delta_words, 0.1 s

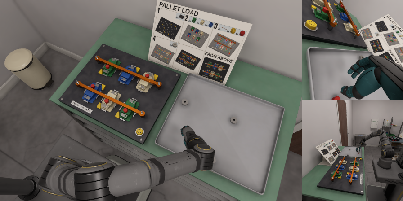R 89 799 211, 0 100 0, -11 0 99, 30, tips 13 18 105, 20 61 106, 5 61 105. Base. Camera 869, -6 90 44, 100 7 0

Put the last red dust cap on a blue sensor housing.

R right 21 down 14 near 23 cw 4t500499500i500500500m500500500 B500500500
